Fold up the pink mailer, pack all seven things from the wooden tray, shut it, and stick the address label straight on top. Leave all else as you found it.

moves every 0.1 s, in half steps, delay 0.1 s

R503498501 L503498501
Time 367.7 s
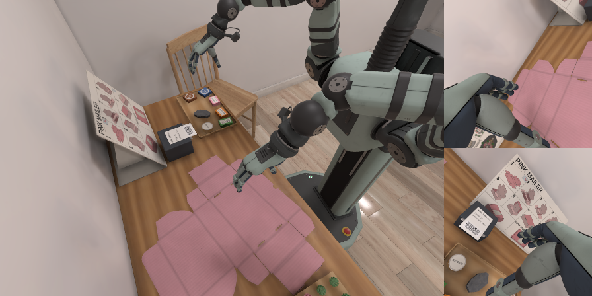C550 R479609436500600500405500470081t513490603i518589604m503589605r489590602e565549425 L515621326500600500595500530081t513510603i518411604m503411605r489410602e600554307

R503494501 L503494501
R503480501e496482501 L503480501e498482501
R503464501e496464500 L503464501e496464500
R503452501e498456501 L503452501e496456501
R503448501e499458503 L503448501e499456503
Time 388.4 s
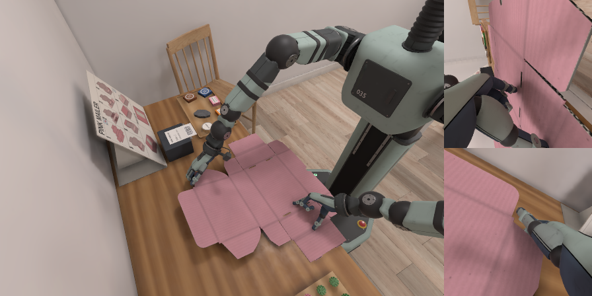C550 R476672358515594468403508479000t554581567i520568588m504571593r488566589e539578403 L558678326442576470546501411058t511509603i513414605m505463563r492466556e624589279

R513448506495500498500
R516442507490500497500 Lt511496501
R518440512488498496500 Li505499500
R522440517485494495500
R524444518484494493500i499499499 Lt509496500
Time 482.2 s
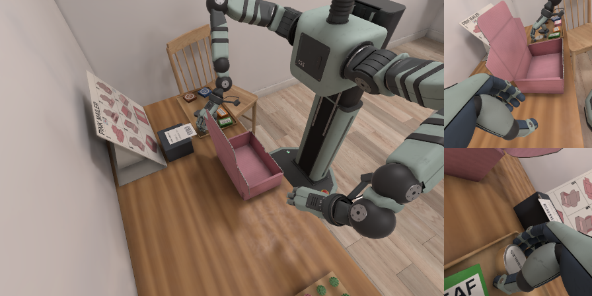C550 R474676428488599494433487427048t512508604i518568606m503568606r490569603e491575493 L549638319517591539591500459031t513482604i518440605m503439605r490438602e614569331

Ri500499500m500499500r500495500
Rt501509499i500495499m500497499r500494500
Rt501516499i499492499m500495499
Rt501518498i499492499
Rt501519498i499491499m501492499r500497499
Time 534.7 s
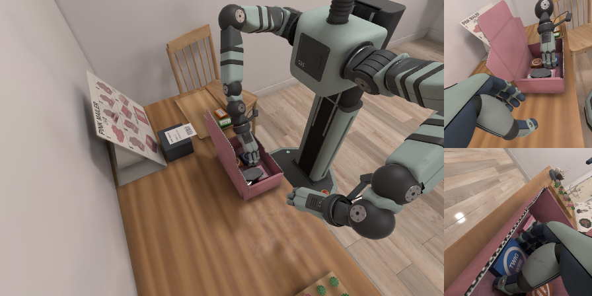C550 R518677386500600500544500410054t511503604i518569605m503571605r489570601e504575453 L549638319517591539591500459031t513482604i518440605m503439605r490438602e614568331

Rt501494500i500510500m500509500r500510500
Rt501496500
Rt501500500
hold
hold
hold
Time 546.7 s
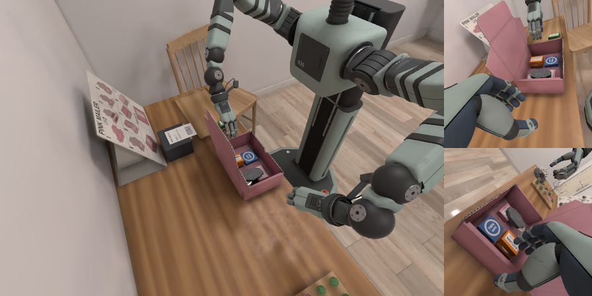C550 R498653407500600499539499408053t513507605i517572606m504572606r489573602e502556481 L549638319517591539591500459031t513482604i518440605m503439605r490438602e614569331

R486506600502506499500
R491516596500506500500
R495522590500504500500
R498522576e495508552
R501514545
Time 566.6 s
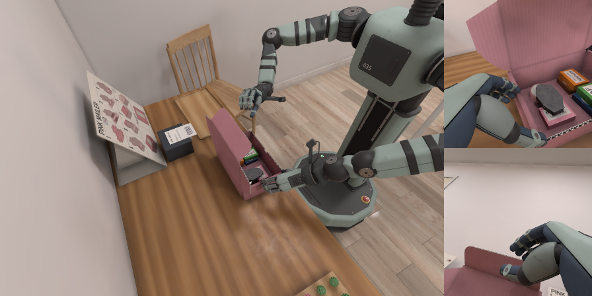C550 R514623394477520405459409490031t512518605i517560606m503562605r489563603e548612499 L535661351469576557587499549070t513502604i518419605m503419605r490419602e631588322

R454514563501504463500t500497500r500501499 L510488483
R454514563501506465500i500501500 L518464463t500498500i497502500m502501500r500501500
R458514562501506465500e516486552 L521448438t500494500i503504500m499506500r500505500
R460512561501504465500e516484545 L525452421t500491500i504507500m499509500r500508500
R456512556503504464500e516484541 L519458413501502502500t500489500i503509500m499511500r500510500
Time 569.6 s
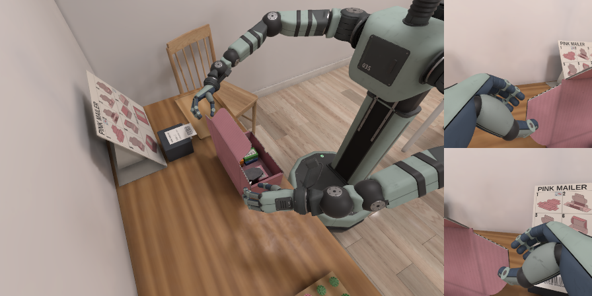C550 R479636400521555419408483465031t513518604i518561605m503563605r489562602e545596493 L513636330451555567586517549032t513482604i518438605m503437605r490439602e626594324

R516498466501500497500t500505500i500497500m500498500 L484498534501498497500t500496499i500503500m500501500
R508500482501500497500t500499500i500499500 L491498521t500499500i500501500m500501500
R504498494t500499500 Lt500499500
Lt500496500i500502500m500502500
Rt500501500i500498500m500499500r500499500 Lt500499500m500503500r500501500
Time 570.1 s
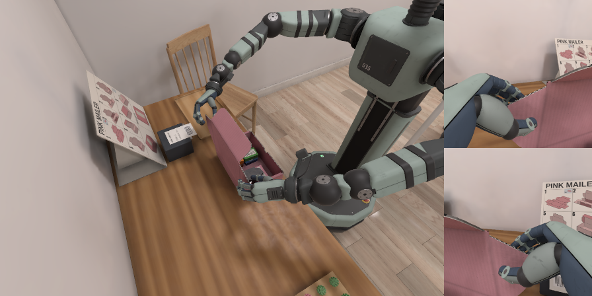C550 R480637397522556420408485464030t513518604i518560605m503561605r489561602e545596490 L511637333451556567585515550029t513480604i518439605m503438605r490439602e624593326

Rt500505500i500495500m500496500r500495500 Lt500497500i500504500m500505500r500505500
Rm500496500 Lt500497500i500504500m500505500r500505500
Rt500504500i500495500m500495500r500495500 Li500504500m500505500r500505500
Rt500504500i500495500m500495500r500495500 Lt500497500i500504500m500505500r500505500
Rt500504500i500495500m500495500r500495500 Lt500497500i500504500m500505500r500505500
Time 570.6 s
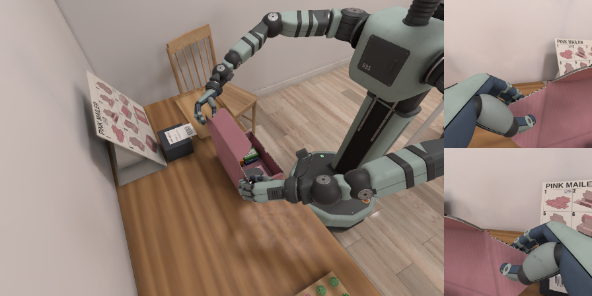C550 R480637397522556420408484464018t513524604i518554605m503555605r489555602e545596490 L511636333451556567585516550018t513476604i518445605m503445605r490446602e624593326

Rt500504500i500495500m500495500r500495500 Li500504500m500505500r500506500
Rt500504500i500495500m500495500r500495500 Lt500497500i500505500m500505500r500506500
Rt500504500i500495500m500495500r500495500 Lt500497500i500505500m500505500r500506500
Rt500504500i500494500m500495500r500495500 Lt500497500i500505500m500505500r500506500
Rt500504500i500494500m500495500r500495500 Lt500497500i500505500m500505500r500505500
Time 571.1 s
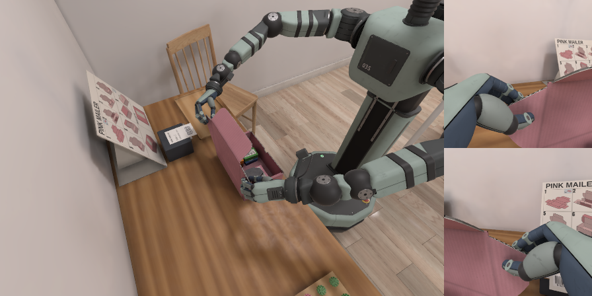C550 R480637397522556420408485464005t513530604i518546606m503548605r489547602e545596490 L511636333451556567585516550007t513472604i518452605m503453605r490454603e624593326

Rt500505500m500495500r500495500 Lt500496500i500505500m500505500
Rt500501500m500499500r500496500 Li500505500m500504500
Rt500505498i499496498m500500499r500495500 Lt499496501i500502500
Rt501509496i499494497m500500499 Lt500499500i500503499m500501499r500502500
Rt501512495i499493497m500499499r501498499 Lt500495498i500505498m500502499r500504500
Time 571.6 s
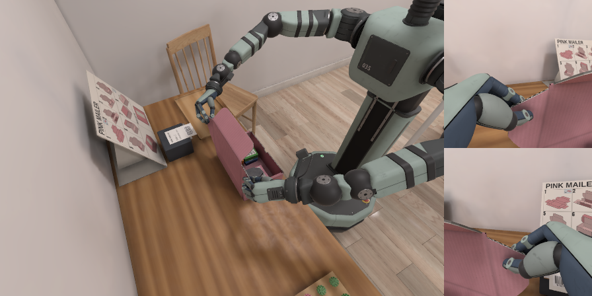C550 R480637397522556420408485464000t513531605i517543605m503544604r489541603e545596490 L511636333451555567585516550000t513469605i518456606m503457606r490458603e624593326

Rr501497499 Lt501490496i499506498m500503499
Rm500498499 Lt501487495i499505497m500503498
R503498501500504500500 L503498503500498500500r500502499
R510500503497514499500 L509500507503488501500t501488496r500503498
R519500505495524498500m500499500r500496498 L515500511504476500500t501489496
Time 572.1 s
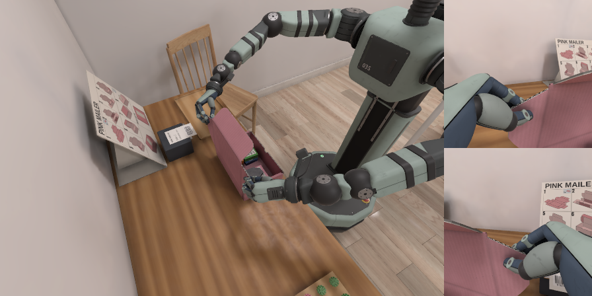C550 R480637397518555418406484469000t513532604i517543605m503543604r489541603e545595492 L512636333448555566583515553000t513469604i517458605m503459604r489461603e625593325

R526500505495532498500e503506529 L519498516505468502500
R529500503495536498500 L519498521503464503500e519500488
R530502501495536498500 L518496523505464502500
R531502496495536498500 L515496526505464502500
R531502492494536496500t502510497r502494497 L512496530506464504500
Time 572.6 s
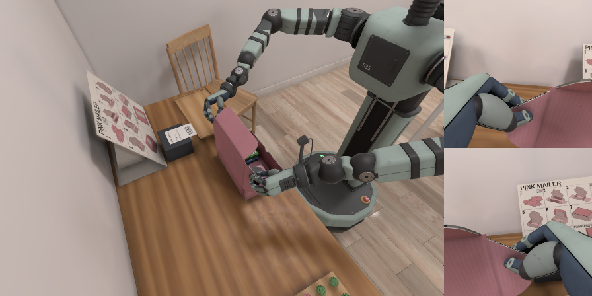C550 R486637398488551415401485506000t512532604i517543606m503544604r488542603e546596499 L516636337427551545559514580000t512470604i517459605m503458604r488460603e631591322

R532500488494536496500 L509496533506464504500
R532500483494536496500 L504498537506464504500t502488496i500503498m501501500
R531500479494536496500i500492497r501497499 L503498540506464504500
R532500477493536498500 L501500540506464504500
R535502473494534500500 L502502542506466504500i500506497m500501500
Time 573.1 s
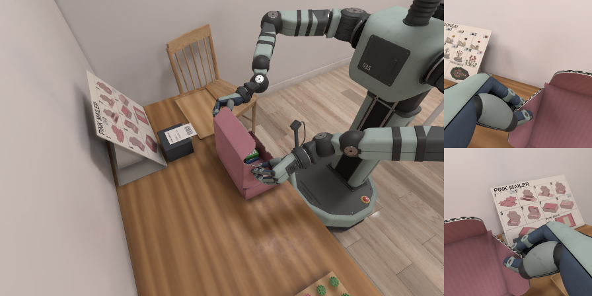C550 R491637396462547420408489537000t514533604i518546606m503543604r490538602e545597492 L518637342415547522530511595000t513469604i517456606m504458605r489463601e625592325

R541512478493528503500 L509510546503472507500
R549524483492518507500t499509497 L519522548498482512500
R555534493491504510500 L527532547497496514500
R555542502494492511500t497507498m501496498 L530540544494508513500t499490496i500510496m500505497
R545548506495486515500 L527546537492514512500
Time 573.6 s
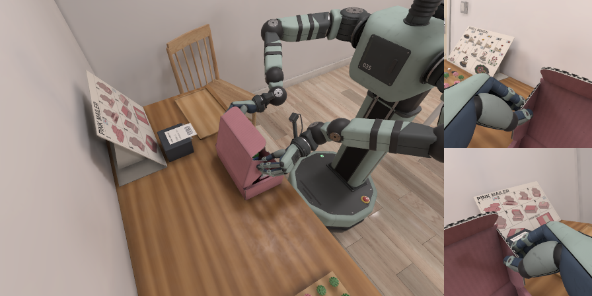C550 R501642397446537424416484552004t514533604i519552608m503548606r489539602e545598484 L525641350407537507514516598002t515468604i518452607m503454607r489462601e619594330

R535548506497484514500m501493496r500499500 L522546528492516512500
R528546506497482514500t500510497m500494498r500498499 L516544519492516512500
R521542505497484514500 L511540513491516510500
R512528502497488510500t501505498i499491498m500497499r500499499 L504528511494514507500
Rt500501500i499500500m501500500r501500500 L499516509t500488497m501505498
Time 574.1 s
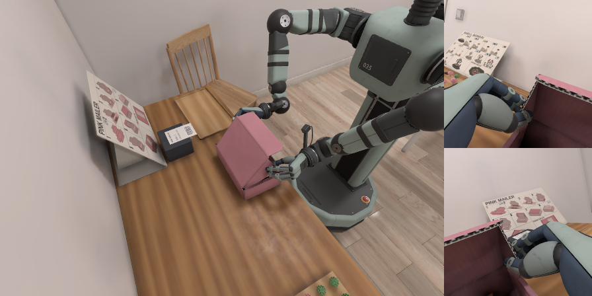C550 R507651400449526418415473545007t514531604i519553608m503548606r489539602e548585464 L531650352404526513520527594005t514471604i519452607m503456606r489463601e606583344

R502506495502494499500t499500500i500501500m501501500r500501500 L497508508499506498500
R502504495t499500500m500501500r500502500
Rt499500499i500500499m500501499r500502500
Rt499499499i500500499m500501499r500502500
Rt499495500i499503499m500505500r500505500
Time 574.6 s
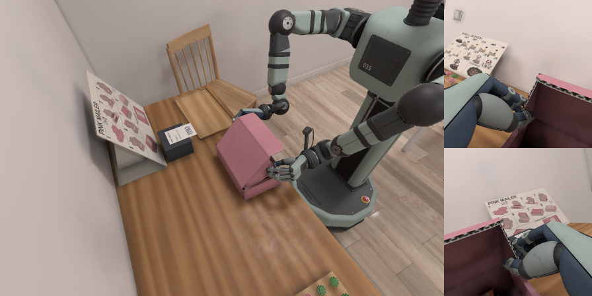C550 R507651400450526418414473544011t514530604i519556608m504551606r489541602e548585463 L531650352404526513520527594006t515472605i519452607m504456606r489463601e606583345

Rt499490500i499505497m500508499r500507500
Rt499489500i499507496m500510499r500516500
Rt500491500i499506496r501513500
Rt500496500i499503499m500503500 Lt498486495i498511496m500504498
Ri500499501r500506500
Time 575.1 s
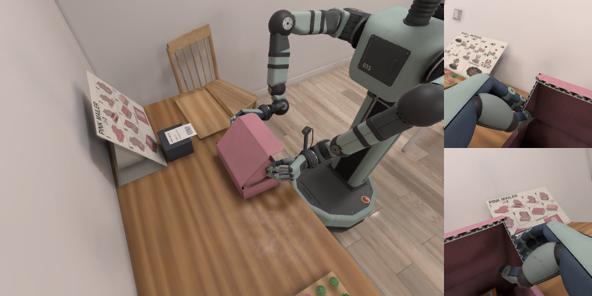C550 R507652400451527417414473543032t513518604i517564604m504561605r490557602e549585463 L530650352404527513520527594005t515471605i518452607m504456606r489463601e606583345

Ri500497502
hold
hold
R501500504
R500500504
hold
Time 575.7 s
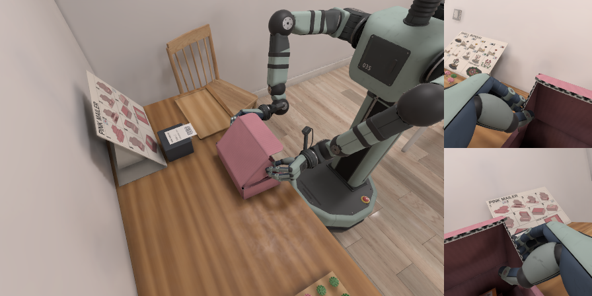C550 R507652400451527417414473543030t513518604i517561605m504561605r489561602e549585463 L530650352404527513520527594004t515471604i518452607m504456606r489463601e606583345

R512498508
R534496521
R541492527506494498500
R529490529515486494500
R509488529520480492500
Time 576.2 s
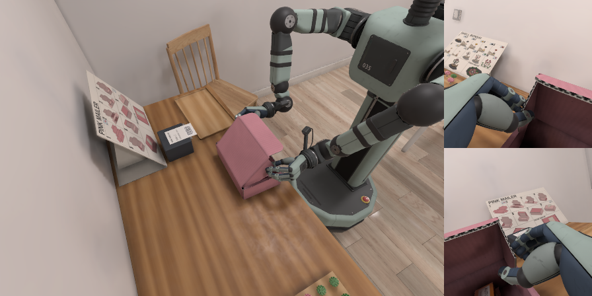C550 R514651404454530417412473539030t513518604i517561605m504561605r489561602e551577460 L530650352404527513520527594004t515471604i518452607m504456606r489463601e606583345

R497488525524476490500
R492488523528476489500
R490488523528476489500
R489484521526474490500t500496500i500503500m500504500r500504500e541474456
R491476514526474490500t500493500i500507500m500507500r500508500e520470496
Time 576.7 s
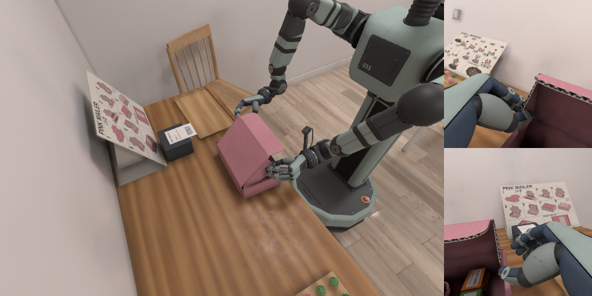C550 R513649411477553419404476512030t513518604i517561605m504561605r489561602e564563446 L530650352405527513521527594004t515471604i518452607m504456606r489463601e606583345

R491470510525474488500t500490500i500510500m500510500r500510500e517462515
R493462503525474486500t500489500i500511500m500511500r500511500
R495456493525472486500t500488500i500511500m500511500r500511500 L500504504
R497450486525472486500i500508500m500508500 Lt497487496i500510496m500503499
R500450483525474486500e521462515
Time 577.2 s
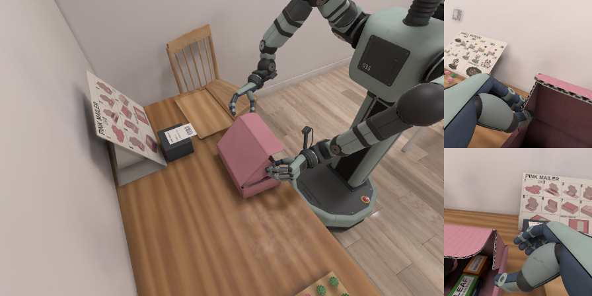C550 R512640411504572431402488483060t512503604i517576606m504576605r489576602e571552448 L530650352405527513521527594004t515471604i518452607m503456606r489463601e606583345

R503452480525474486500e517468517
R506458465526476485500
R514468443530480488500e524494480
R522480418533484491500e521498477
R528496403532488494500e515508473
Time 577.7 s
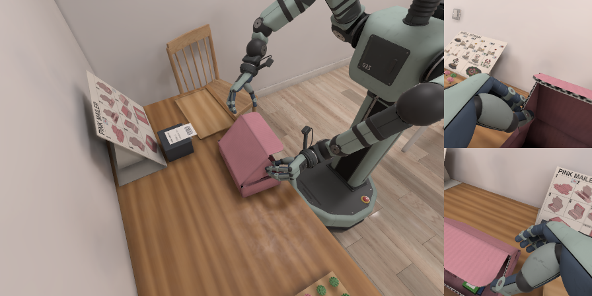C550 R514629401526585454408508462066t512500604i517578605m504578605r489579602e578547447 L530650353405527514521526594003t515470604i519453607m503457606r489463601e606583345

R534504394533490496500e508518467
R537506393533492498500e502530462
R533510405529494497500e496540463
R528524429521494498500e489544468
R520534458511496500500e487536477
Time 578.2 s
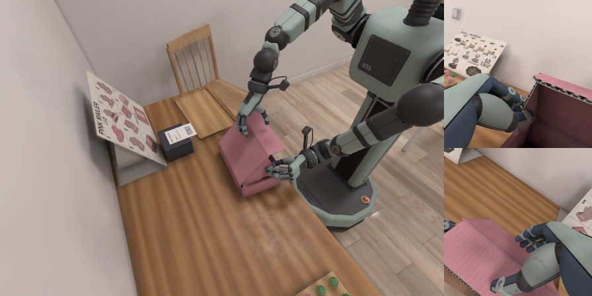C550 R522631375533593483412523459066t512500604i517578605m504578605r489579602e578554438 L530650353405527514521526594003t515470604i519453607m503457605r489463601e606583345

R511540485503498503500e487526488
R504530499e488516496 Li498509497m500501500
R503516503t500501500
hold
hold
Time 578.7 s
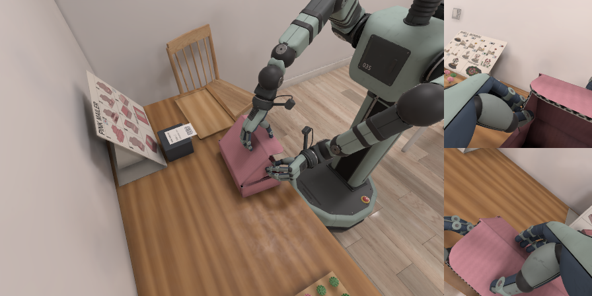C550 R524638371532594486412523458067t513500604i517578605m504579605r489579602e577557437 L530651353405527514521526594003t514470604i518453607m503457606r489463601e606583345

Rm499499500
R504504505499502503500i500499500 Lt499493498i500505499m500501500
R511508511495508510500t500502500m499498500e510488503 Lt500499500i500499500m500499500
R515510516493510516500e512480508 L500502500t500501500r500499500
R516510518493508516500m500497500r500499500e508482510 L500500500500502500500
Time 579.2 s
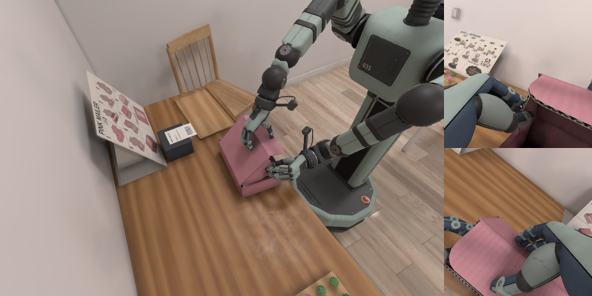C550 R525640372523596481409514462065t513501604i517578605m503580605r489580602e579554438 L531651352405527514522526594007t514474605i518453607m503456606r489463601e605583346

R512508515495506510500e505490507 Lt500499499i500498500m500498500r500498500
R508506510498504505500m500496501r500498500e501498502 L500496500t500498499m500498500r500498500
Rt499501501m499495501e497502499 L501496497t500502499i500491500m500495500r500494500
Rt498500501m499495500 Lt500506500i500486499m500489500r499488501
Rm499495500r500498500 L514498503t499510500i499485498m500487500r499485501
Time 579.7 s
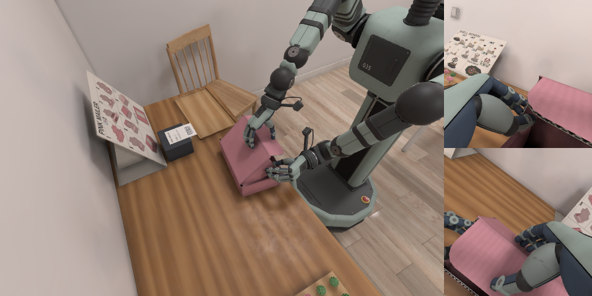C550 R526640373518596479407510464065t513501605i517578605m504579606r490579602e580552439 L530651352405527515522526594016t514478604i518448607m503451606r489456601e605583346

Rt499501500m500498500 L539496511t499512499m500488499r500483501
Rt500506500i500497500m500499500 L547492511499506496500t499507500i500496500
R504500505t500508500i500496500r500498500 L539488506495516487500t500501500m500497500r501493500
L526490496492522480500t500497500i501501500
Rt500506500i500497500m500497500 L516492487491524478500t500496500i500501500
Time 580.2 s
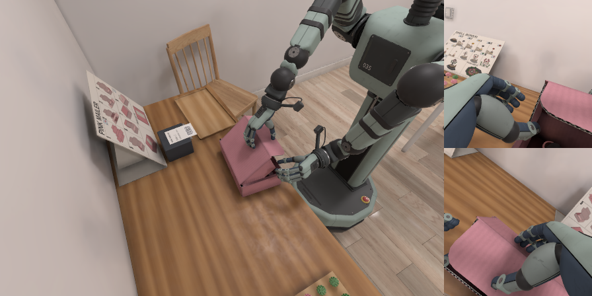C550 R526640373519596479407510464060t513505605i517575605m504579605r490578602e580552439 L540650352411538525536527589034t513486604i518439605m503439605r490439602e603571356

Rt500506500 L510492483492526475500t500496500e467470623
Rt500504500 L505488481492526475500e469500613
Rm500497500 L503486481490526476500e479518566
Rt499501500 L500492485492528475500e494512507
L497496486494530474500t500503500i500496500m500496500r500496500e506498467
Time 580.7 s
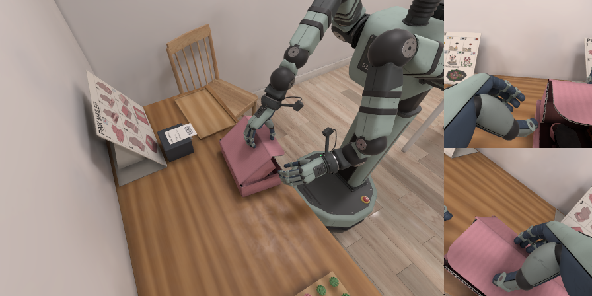C550 R526640374519596479407510464056t513507605i517573605m504578605r490577602e580552439 L541648348431559542563521574031t513483604i517439606m503439605r490439602e597570378

Rt499500500 L491500488495528476500t499507500i500493500m500493500r500492500e515486451
Rt499500500 L482506492496528478500t500510500i500490500m500490500r500490500e517488446
Ri500501500 L470514495499530477500t500512500i500489500m500489500r500489500e509504458
R506504504499500503500t500499500 L464520497499528475500t500512500i500489500m500489500r500489500
R513514506497500508500t500497500i500503500m500499500r500501500e502502499 L462522498499528475500t500511500i500490500m500490500r500490500
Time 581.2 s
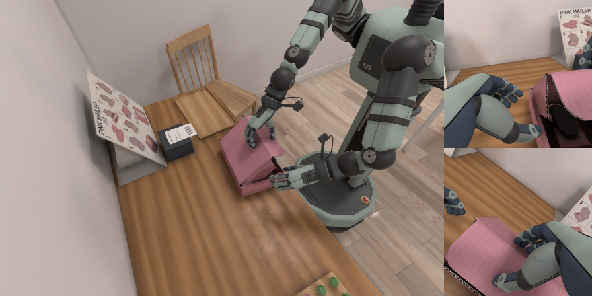C550 R527641374517596478407508464058t513505605i517574605m504577605r490577602e580552439 L535652347459573555584506554061t513497605i518424606m503424606r489423602e599569367

R518518508493500516500t500496500i500503500e502500499 L458528504500524478500t500507500
R516518509492500523500i500503500m499500500e500500500 L456536509500518483500
R511514506489500526500t500502500i500498500m500499500r500496500e496504500 L465540514500512489500
R507512506489500528500t500508500i500495500m500497500r500497500e492510497 L481536512
R504510505489500528500r500499500e488516496 L495524509
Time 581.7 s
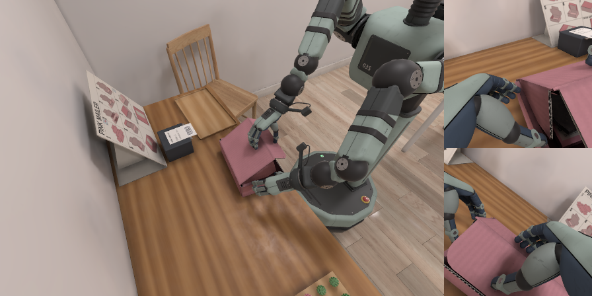C550 R529645375498596471407488464059t514504605i517574605m503577605r490576602e581551439 L526661348475576560590496542072t514504604i518419606m503420606r489419602e597580363

R503510503489500526500r500499500e484520493 L500514506
R500512500489500526500t499506500i500496500m500497500r500498500e482526492 Lt496497501
R497514499489500528500t500506500e480532488
R496514500488500530500i500496500m500497500e481540484 Lt495496501
R496514501485500534500t500506500r500499500e479546480 Lt496495501
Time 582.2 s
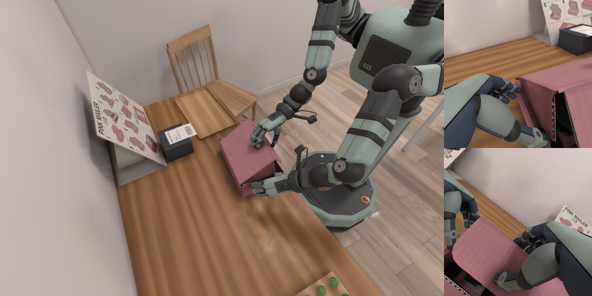C550 R529648374474589462414461466050t513509605i518570605m503573605r490574602e577558436 L526661348476576560590495542073t516505605i518419606m503420606r489419602e597582362

R496516501485500534500i500497500m500498500r500499500e475558480 Lt497490501i500503501m500502500
R496516501485502534500e471568481 Lt497486501i500505501m500503500
R496520501486502536500r500499500e466584484
R501524502485500534500r500499500e458596493
R503530503488500529500e461598500 Li500504500
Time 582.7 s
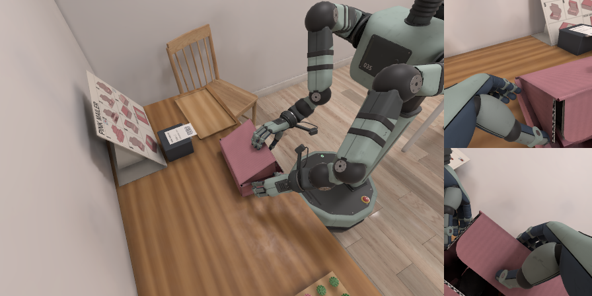C550 R528651374449571452431433473045t513513605i518570605m504572605r490573602e568576433 L527661348476576560590495542068t517502605i518421606m503422606r489419602e597581362

R504532505492500518500i500496500r500499500e472580505 Li500504500
R502524506495500510500t499504499i500492499m500496499
R500512504m500496500r500499500 Lt496489501i500503500
Rt499506499i500494500 Lt496491501i500501500m500499500
Lt496493501
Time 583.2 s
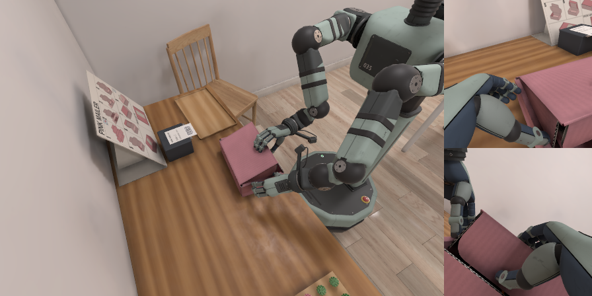C550 R529656374443565449438426476045t513511604i518568605m504570605r490572602e564588434 L527661348476576560590495543069t517503605i518422606m503422606r489419602e597581362

Lt496494501i500499500m500498500
R500500504505504496500t500503500i500498500m500499500 Lt496496500
R504500505512508487500t500499500i500500499m500500499e488488513
R509498505518512480500m500501500r500501500 Lt496492501i500501500
R511496506521514477500i500500499 Lt496492501m500501500
R514500507521510472500t500501500i500499500r500501500 Lt496493501i500499500
